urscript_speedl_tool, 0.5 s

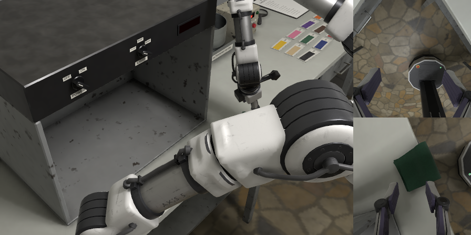R 264 812 1004, 21 89 40, 44 28 -85, 46. L -99 681 303, 0 100 0, -5 0 100, 96. Camera 1800, 1 66 75, 100 -1 0

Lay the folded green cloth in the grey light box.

speedl(in_tool([0.026, 0.039, 0.037, 0.64, 0.29, -0.02]), a=5) # right
rq_move(112) # right
speedl(in_tool([0.000, -0.002, 0.000, 0.00, 0.00, 0.00]), a=5) # left
rq_move(0) # left
